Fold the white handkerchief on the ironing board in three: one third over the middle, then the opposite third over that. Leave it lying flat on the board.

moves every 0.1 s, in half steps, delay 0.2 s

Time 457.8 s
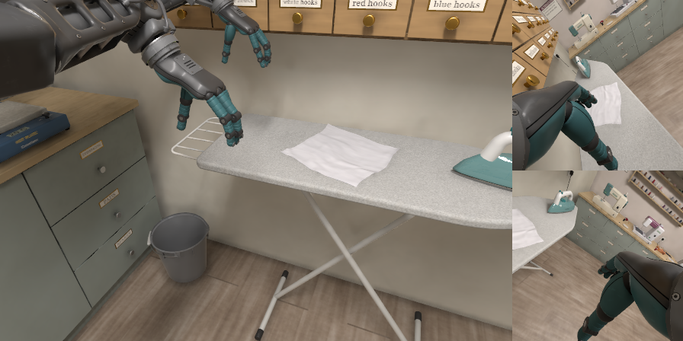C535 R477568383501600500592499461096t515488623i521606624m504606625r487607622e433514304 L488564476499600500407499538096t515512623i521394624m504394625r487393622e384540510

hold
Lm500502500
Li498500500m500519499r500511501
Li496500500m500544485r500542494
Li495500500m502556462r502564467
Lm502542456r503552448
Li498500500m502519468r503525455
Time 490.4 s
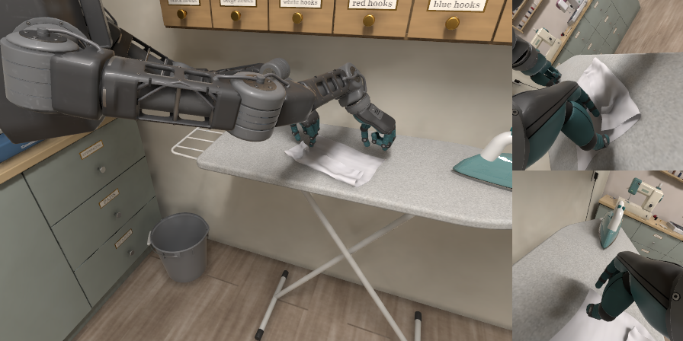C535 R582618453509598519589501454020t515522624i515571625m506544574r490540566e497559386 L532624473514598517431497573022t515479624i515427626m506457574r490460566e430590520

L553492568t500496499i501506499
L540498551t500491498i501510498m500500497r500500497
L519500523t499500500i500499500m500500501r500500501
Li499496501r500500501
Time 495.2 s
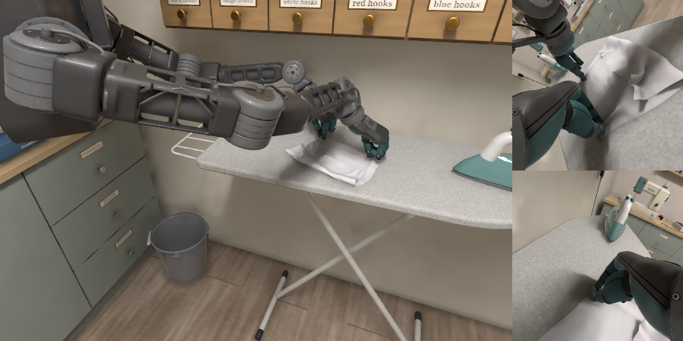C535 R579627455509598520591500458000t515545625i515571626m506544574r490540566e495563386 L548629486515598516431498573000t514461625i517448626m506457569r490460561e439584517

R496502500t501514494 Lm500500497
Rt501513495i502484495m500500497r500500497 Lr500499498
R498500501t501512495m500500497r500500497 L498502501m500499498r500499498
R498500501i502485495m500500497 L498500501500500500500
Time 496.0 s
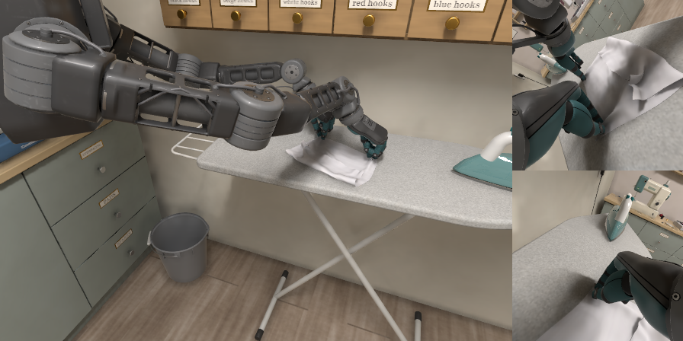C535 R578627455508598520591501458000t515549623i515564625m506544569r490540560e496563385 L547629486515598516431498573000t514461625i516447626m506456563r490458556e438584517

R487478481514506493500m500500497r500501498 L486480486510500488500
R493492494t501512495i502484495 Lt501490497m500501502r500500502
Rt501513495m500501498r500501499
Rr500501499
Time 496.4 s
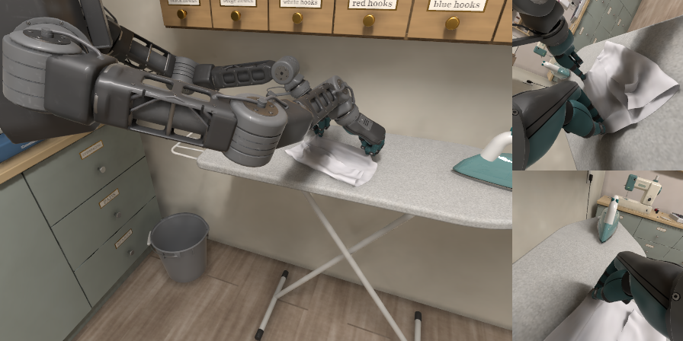C535 R576622451515594530588501453000t515549624i515563626m506544565r490542557e496564373 L544624483524594524431499572000t515461625i517447626m506455564r490457556e434587520

hold
Ri503484495
hold
R499496498502502499500 L499496498502500499500
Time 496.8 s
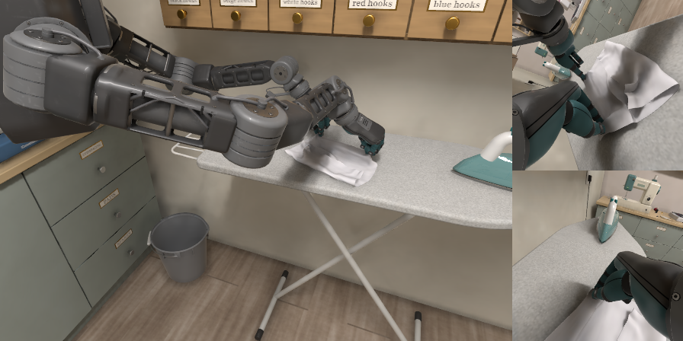C535 R576622452516594531588501453000t515549624i515563626m506545563r490543556e496565373 L544624483524594524431499572000t515461625i517447626m506456565r490457558e434587520

R492484484511506494500 L493484486510500492500
R482470468521508488500 L483472472519500482500
R471472457526510484500 L472474464524500478500
R465482457530512483500e485510414 L467482461525500476500t501489497i501511497
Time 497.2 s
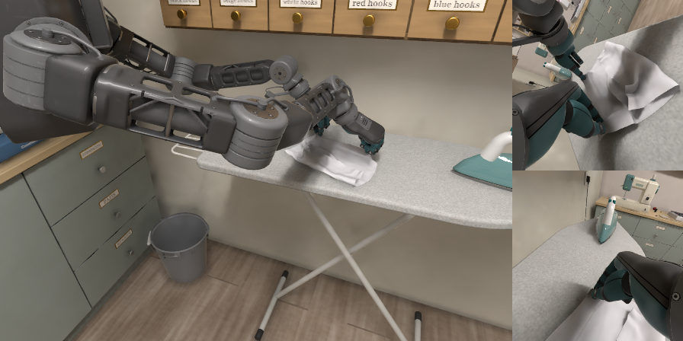C535 R575620451518593534587501451000t516549624i516563626m506545563r490543556e496565370 L544623482526593527431499572000t515461625i517447626m506456565r490457558e434587520

R464492460532512482500 L465492464527500475500t501488496i501512496r500500499
R463500458530512483500 L465500464526500473500t501486495i501514495m500499499
R463510458529510481500 L467510463525502476500t502484495i502514495
R465518462528510479500 L467516463525502476500t502482494i502515494m500499498r500500499
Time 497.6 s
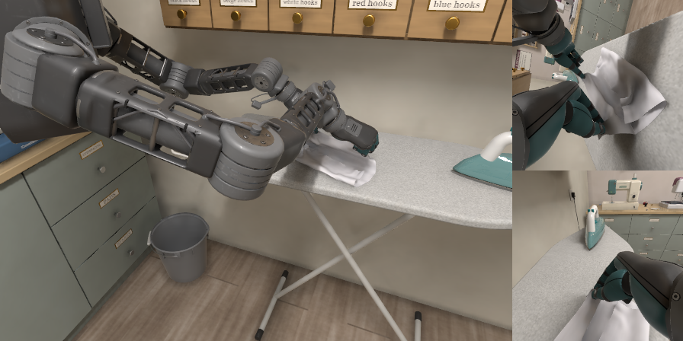C535 R569615443533581549583500444000t516549624i516563626m506545563r490543556e493567352 L538618475542581542431498572000t515461626i517448626m506456565r490457558e428592521

R466526466527512481500 L471522468523500476500t503481493i503517493
R472532470524512483500 L474528471521500477500t502485495i502513495
R476536475522510484500 L478532476518500480500t502490497i502509497
R480534480518510485500e467542486 L482530481515500484500m500501501
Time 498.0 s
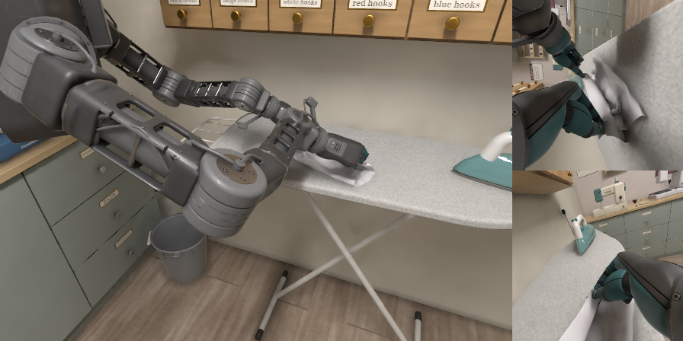C535 R562618436547564561579500438000t516549624i516563626m506545563r490543556e486573340 L532620469555564554431498572000t514461625i516447626m506455563r490457556e422598519

R487522488512508491500e476532494 L490520489509500490500m500501502r500500501
Re489516500 L497508497505500496500i501510497
hold
Lm500500501
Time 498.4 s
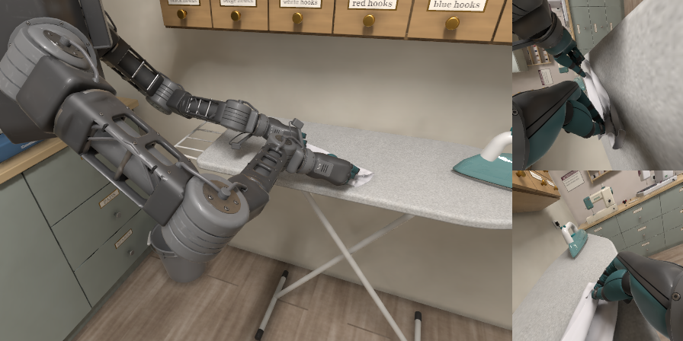C535 R558624431557551564574501433000t516549624i516563626m506545563r490543556e480581336 L528625465562551560431499572000t514461625i517447626m506456564r490457556e417602516

hold
hold
hold
R506500498i502485495 L497500503i501509497r500501501
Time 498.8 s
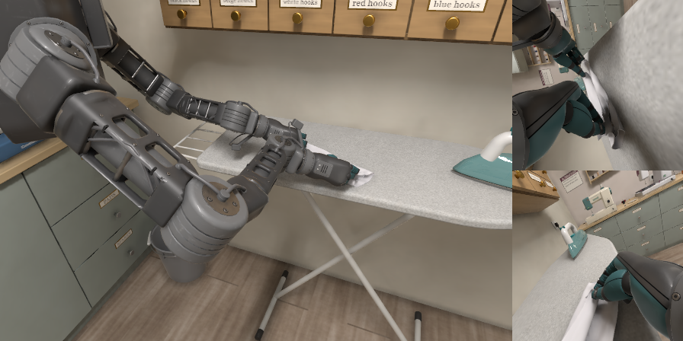C535 R558624432557551564574501433000t516549624i516563626m506545563r490543556e479581337 L528625465562550560431498572000t514461625i516447626m506456565r490457557e417602516

R508500493t500503499i501491497m500500502r500499503e492506496 L494500507t501497498i500502499m500500503r500501503
R508500488t500486501i500501499m500498507r500497506e489510493 L488500509t501508499i499490500m500500506r500501505
R507500485498500501500t500479501i499507500m500498509r500498506e488508490 L485500506499500503500t501515499i499483500m500501508r500501506
R504498482492498503500t500480499i499511500m500499505r500499506e495496487 L482500502496500506500t501516500i499484499m500500506r500501505
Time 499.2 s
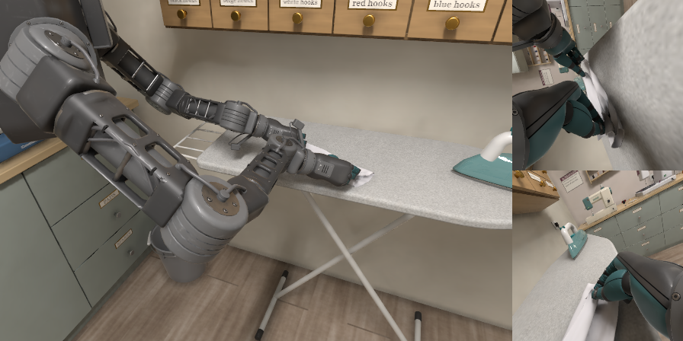C535 R559623431557551564574501433000t515548624i516563626m506545564r490543556e479581336 L528625465562550560431499572000t514461625i516446626m506456566r490458558e417602517

R499498479488496507500t499483499i499508500m500500502r500500505 L480496497491500510500t500510500i499490499m500501503r500501504
R492498473486494509500t500491499i500503500m500500502 L477498489488500513500m500500501
R485496469486494509500t500496500 L473498480486500514500
R479496465484494510500m500500502 L469498473486500514500
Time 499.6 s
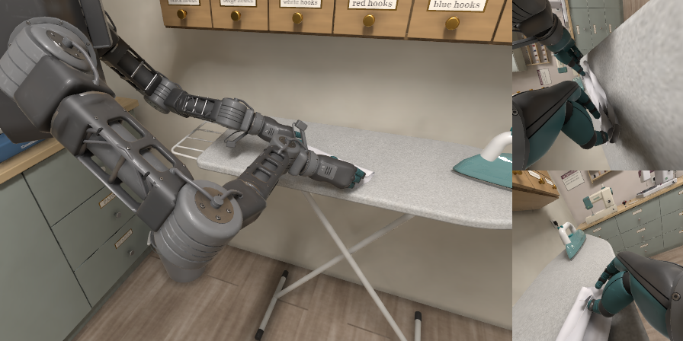C535 R559624427555555562575499434015t515527624i515571625m506544571r490541564e478581334 L524625466560554558431498572017t515476624i515430625m506456574r490460565e415602519

R475492467485494512500m500500502 L468492471488500513500
R479480472486494509500 L473480480489500510500
R483464476488494509500 L476468487489500510500
R483436476484494510500e506454470 L471448502488498513500
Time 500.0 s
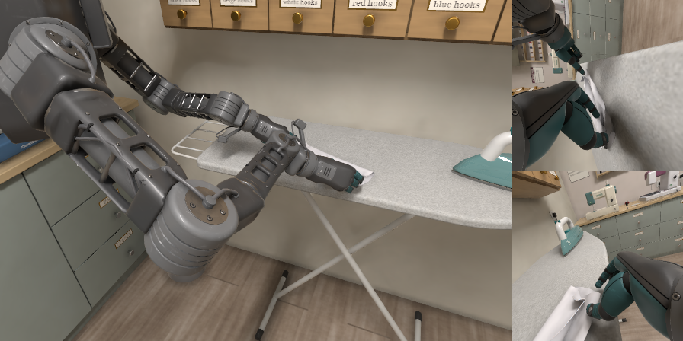C535 R556623421549564559577498437020t515523624i515572625m506543573r490541566e477576327 L518625462555564553431498573018t515477624i515430625m506457574r490460566e414603518

R481414473481494513500e508442469 L465430515487498516500
R484400474481494513500e507444474 L463420526485500516500
R486404480483492513500e508448480 L467426531485500516500
R490440489488494509500e505472492 L479454523
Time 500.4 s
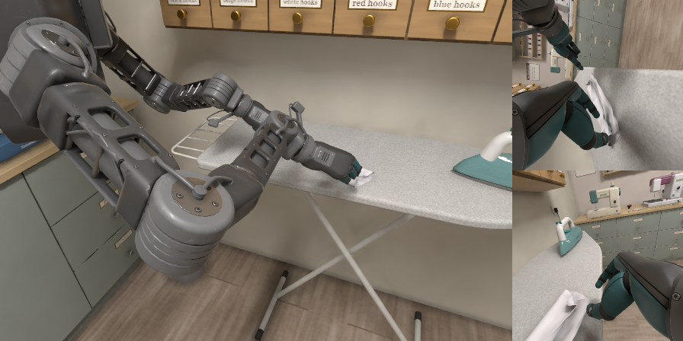C535 R550611415541575553580498441020t515523624i515572625m506543574r490541566e477567321 L511615461548574547431498572018t515477624i515430625m506457574r490460566e414602520

R496476495e502492499
Re501500502 L498498501498500501500
hold
hold
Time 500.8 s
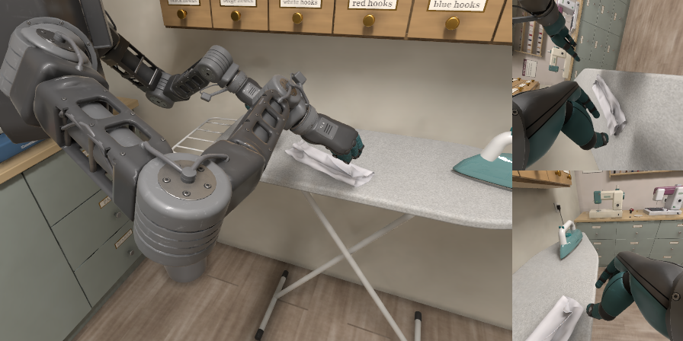C535 R548598412534581547583498444020t515523624i515572625m506543574r490541566e478561318 L506605465542581542431498573018t515477624i515430625m506457574r490460566e415600524

hold
hold
R519506529496506506500t500511500i500489500 L532510505492500512500
R536512557490514512500t500504499i500496499m500500499 L562518513480502522500
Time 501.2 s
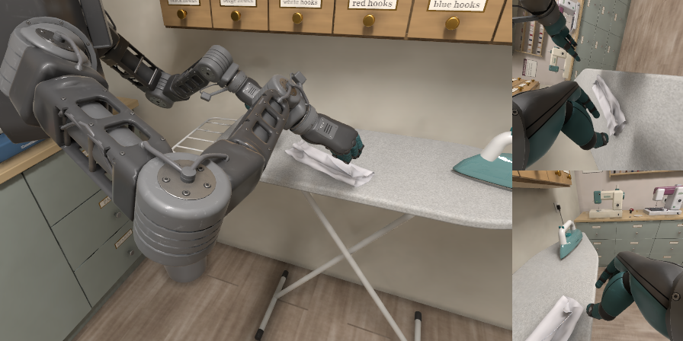C535 R548598412534581547582498443020t515523624i515572625m506543574r490541566e478560318 L506605465542581541431499573018t515477624i515430625m506457574r490460566e415600524

R548516578486516514500t500503500i500496500m500501500 L584522520475502526500
R545526577486516514500t500503500i500495500e552520613 L584528520475502526500
R538540567488514513500t500502501i500497501 L576538510477502524500
R536548557490512512500t500503500i500495500 L570540504480502520500e548468486
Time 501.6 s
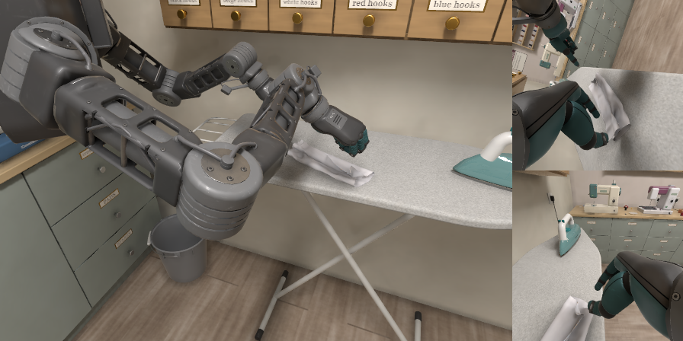C535 R556601423531587539577501436012t515528624i515566625m506544574r490541566e486565332 L519609467529591530432497574018t515477624i515430625m506457574r490460566e421597521

R532556548493510509500t500501500 L558540502484502514500e542464497
R526560537496508506500t500506498i501493498m500500499 L548538502487502511500e533472492
R517562524497504503500t500503500i500499500m500499500 L535538498
R510558511498502501500t500503499i500496499 L524536491495500504500
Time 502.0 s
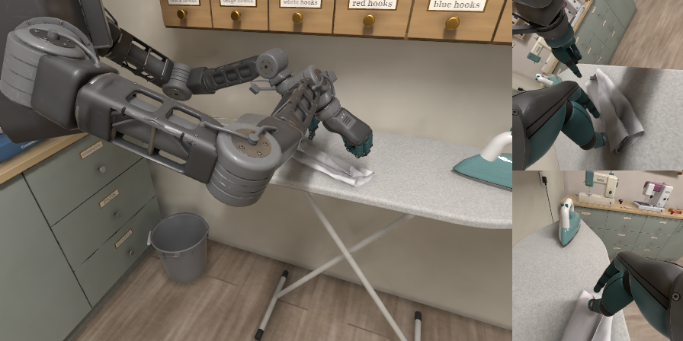C535 R563612434527591531571503430006t515531624i516561626m506544574r490541566e493568353 L532618467516597518434497575018t515477624i515430625m506457574r490460566e431591518

R504546500t500505499i501494499m500500498r500500498 L509532490498500501500
R496534495t500499500i500502500m500501500r500500501 L497528492
R487518483m500500501r500500501 L484518485
R482510475 L475508477
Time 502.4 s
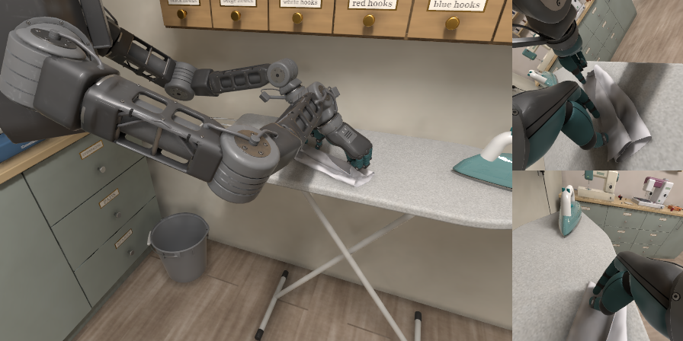C535 R565622436526592529570503429000t515535623i516556625m506543574r490541565e492572359 L536624466513598515434498575018t515477624i515430625m506457574r490460566e435590514

R480504469t500499501 L470502471
R480502469 L466502470
R480502469 L466502470
R480502469e494494466 L466502470
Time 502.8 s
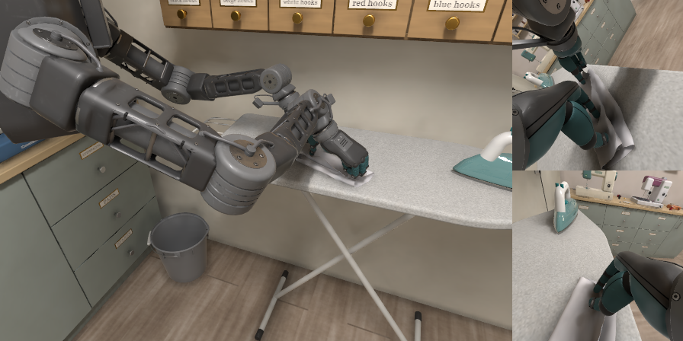C535 R561625431526592529570502429003t515533624i516560625m506543575r490541566e490574354 L531627461514598515434498575018t515477624i515430625m506457574r490460566e432593514

R481500471 L467500469
R483496472 L467500469
R481490471 L469492473
R481480471 L468484478
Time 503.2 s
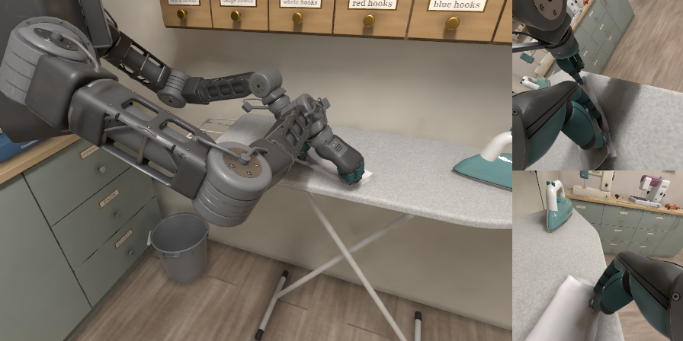C535 R558625425527592529570502429003t515534624i516560625m506543575r490541566e489573347 L524627455514598515434498575018t515477624i515430625m506457574r490460566e428596514

R482466475 L472468487502500499500
R485452476502498499500 L475456496503500497500
R485436476505494496500 L471442508508500493500
R481428473507492495500e491464448 L466438519512498487500
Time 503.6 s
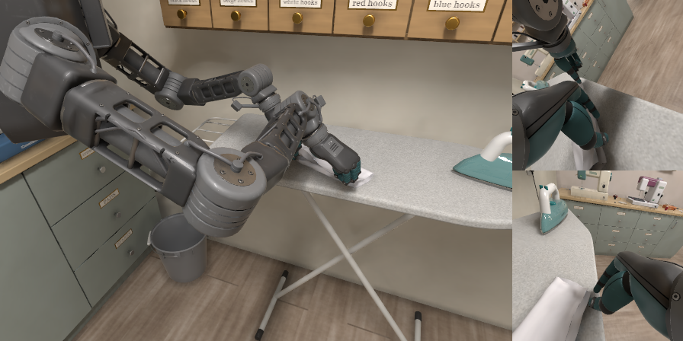C535 R553620419527592530570502429003t515534624i516560625m506543575r490541566e487572340 L517622451514598515434498575018t515477624i515430625m506457574r490460566e426597514

R481428473508488493500 L464438528517498483500
R484434478508488493500 L465446532517498483500
R489460487507492495500 L479466523513498489500
R497484497 L491490510
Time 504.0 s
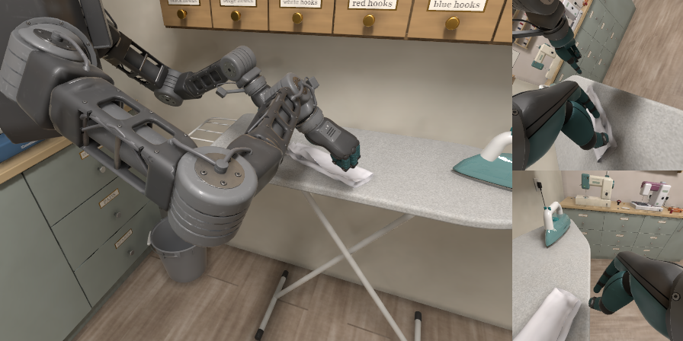C535 R550607414528589535574503433003t515534624i516560625m506543575r490541566e485565330 L511611455523595523433498574018t515477624i515430625m506457574r490460566e424596519

hold
hold
L533508520491502510500t500494500i500505500
L564516540483504517500i501510500
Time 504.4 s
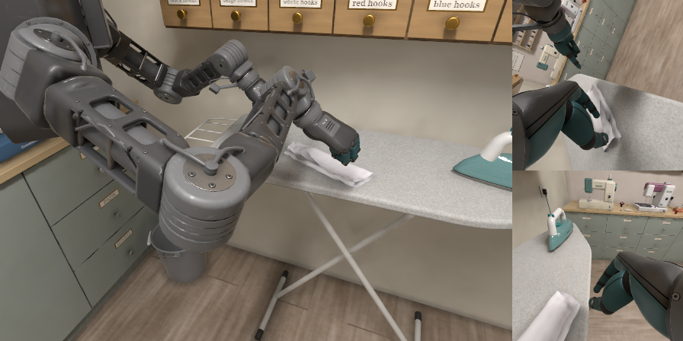C535 R548601413529588539577503436003t515534624i516560625m506543575r490541566e483563326 L509607458527592528432498574018t515477624i515430625m506457574r490460566e423596522

L581524551480504520500t500494500
L575532547479504518500t500495500i500504500
L563542537482504515500t500496500i500502500
L549548529487502511500t500501500i499500500
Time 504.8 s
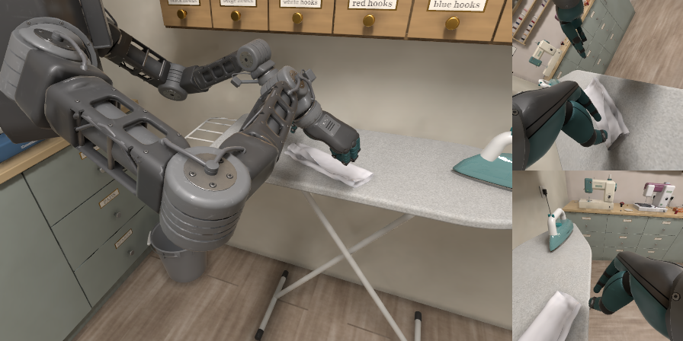C535 R549601413529588539577503436003t515534624i516560625m506543575r490541566e483563326 L521611465516597517434498575008t515471624i516439625m506457574r490460566e427593522

L532548518492502507500t500496499i500505499m500500499r500500499
L519548510t500499500i500499500m500500501r500500501
L507544502498500501500t500495499i500503499m499500500r500500499
L499538496t501492498i501506498m500500497r500500498
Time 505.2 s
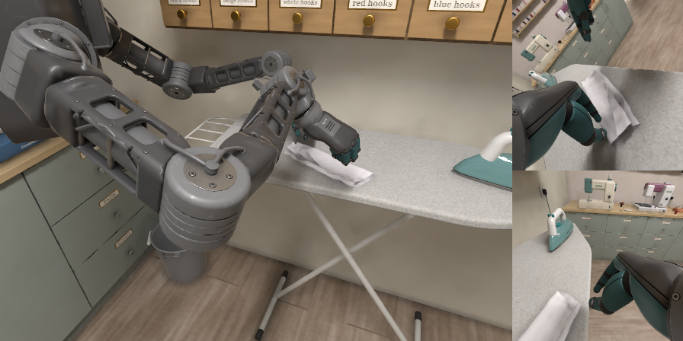C535 R549601413529588538577503436003t515534624i516560625m506543575r490541566e483563326 L530621470508599509436499577004t515468624i516441625m506457574r490460566e431590519

L487522488t501490497i502510497r500500497
L478510480r500500497
L471502474t499504502i499495502m500500503r500500502
L471502472t499507502i498493502m500500502
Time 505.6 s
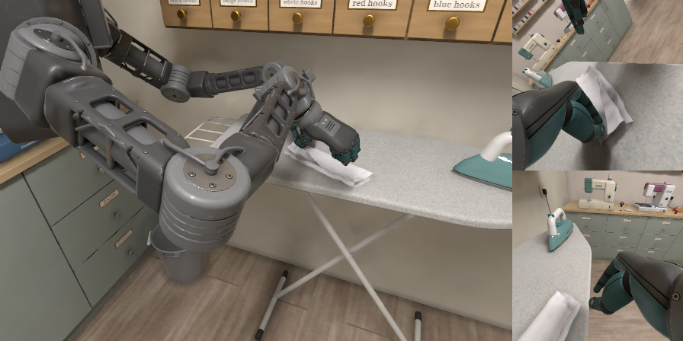C535 R549601413529588539577503436003t515534624i516560625m506543575r490541566e483563326 L529627469508599508436499577000t516460622i517447623m506457571r490460564e430592518

L471502472i498493502m500500502
L469504473m500500501
L469502473i500499501
L469504473
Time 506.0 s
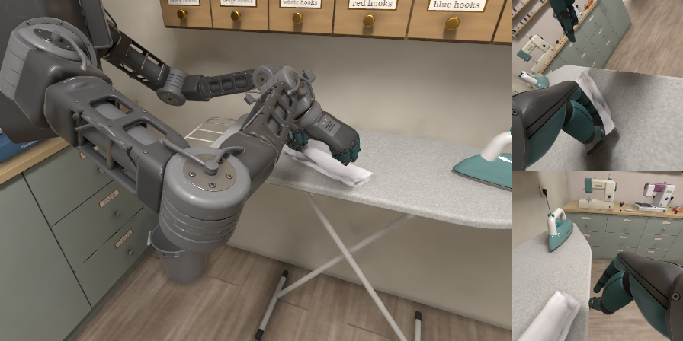C535 R548601413529588539577503436003t515534624i516560625m506543575r490541566e483563326 L522627463509599508436499577002t515466624i516441625m506457573r490460566e426595518

L471502474
L472500476
L473490478
L474480482
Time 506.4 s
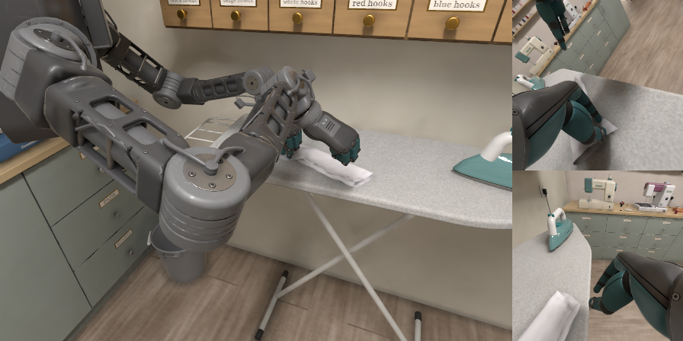C535 R548601413529588539577503436003t515534624i516560625m506543575r490541566e483563326 L516628458509599508436499577003t515466624i516440626m506457574r490460566e423598518

L479470491502500499500
L483462500
L481456513507498495500
L477452525509496490500
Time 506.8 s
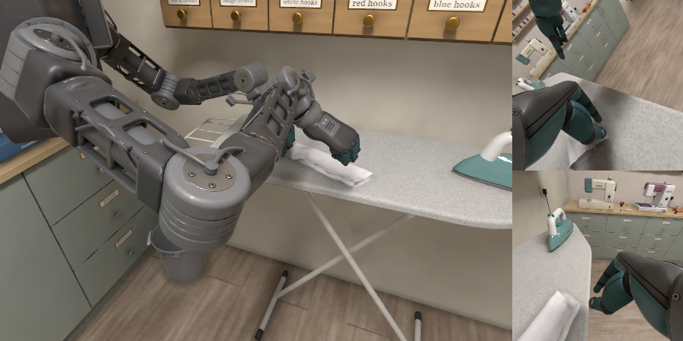C535 R548601413529588539577503436003t515534624i516560625m506543575r490541566e483563326 L511623455509599509436499577003t515466624i516440626m506457574r490460566e421599518

L473450536513496484500
L472452545517496483500
L472456551520494480500
L476462549518494480500
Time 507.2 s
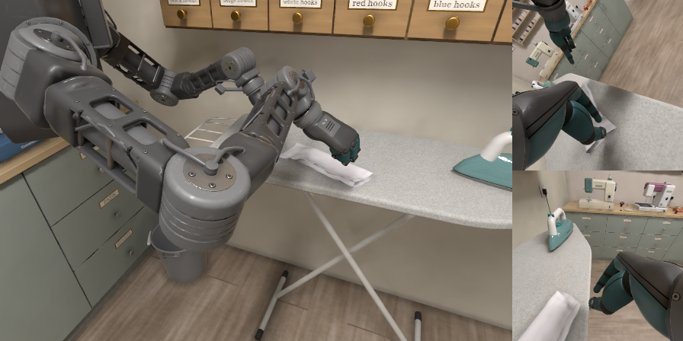C535 R548601413529588539577503436003t515534624i516560625m506543575r490541566e483563326 L506613461517597517434499575003t515466624i516440626m506457574r490460566e419598523

L484478532512496487500
hold
hold
hold
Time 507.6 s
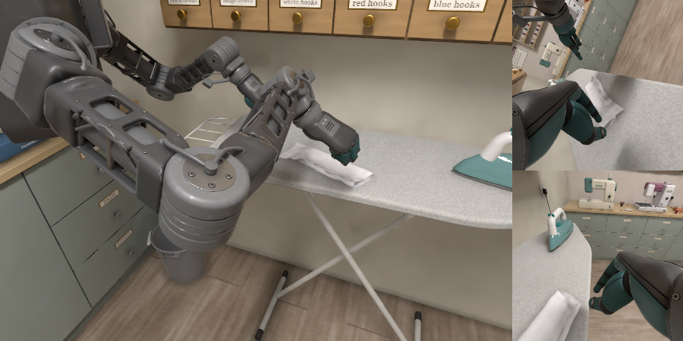C535 R548602413529588539577503436003t515534624i516560625m506543575r490541566e483563326 L503606470528592527431499573003t515466624i516440626m506457574r490460566e414596531

L540520492493502509500
L577540484485504518500
L593554481483506519500
L583558482487504516500
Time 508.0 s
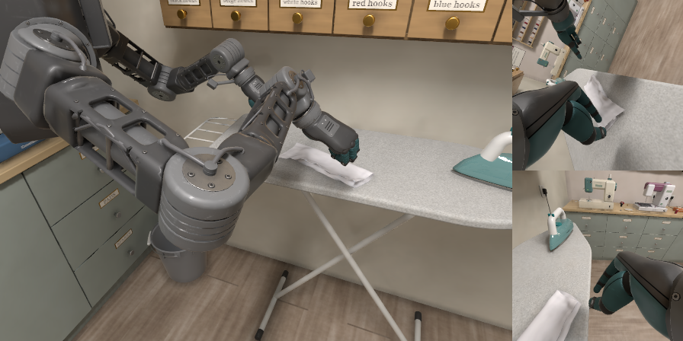C535 R548602413529588539577503436003t515534624i516560625m506543575r490541566e483563326 L508610468524594524432498573003t515466624i516440626m506457574r490460566e415596529

L559560487489502510500
L541554491494502507500
L522546496
L508534499
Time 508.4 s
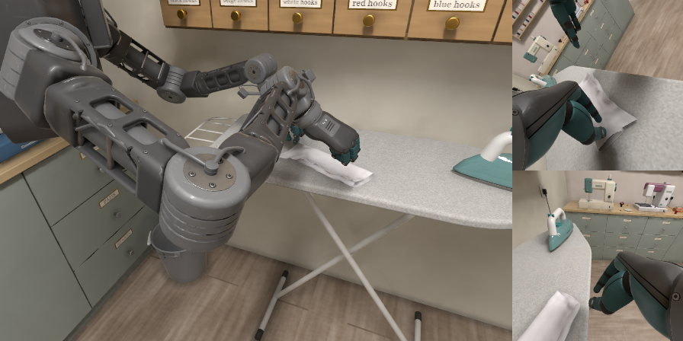C535 R548601413529588538577503436003t515534624i516560625m506543575r490541566e483563326 L521620465514598516434497575003t515466624i516440626m506457574r490460566e426594520

L501522504499500498500
L505512507
L512504510
L516500515
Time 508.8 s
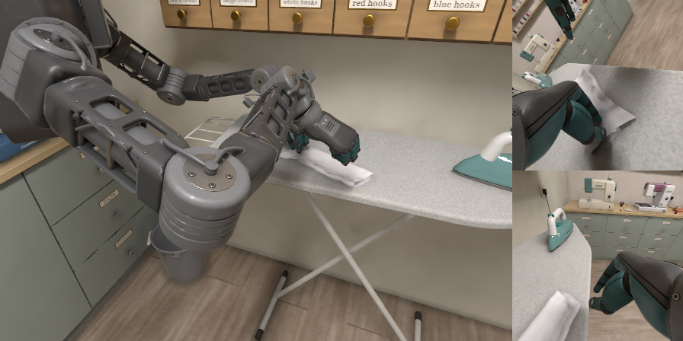C535 R548602413529588539577503436003t515534624i516560625m506543575r490541566e483563326 L524628464513598515434497576003t515466624i516440626m506457574r490460566e426595518

L520498518
L520500518
L519500517
L516496513
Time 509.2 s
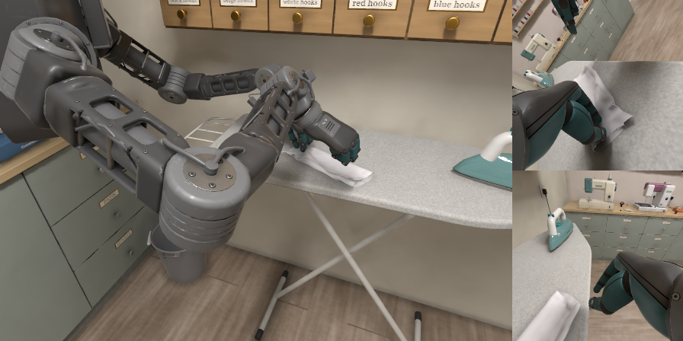C535 R548601413529588539577503436003t515534624i516560625m506543575r490541566e483563326 L528628468514598515434498576003t515466624i516440626m506457574r490460566e428594518

L510486509
L501476504
L490468502503500497500
L477466500508498493500
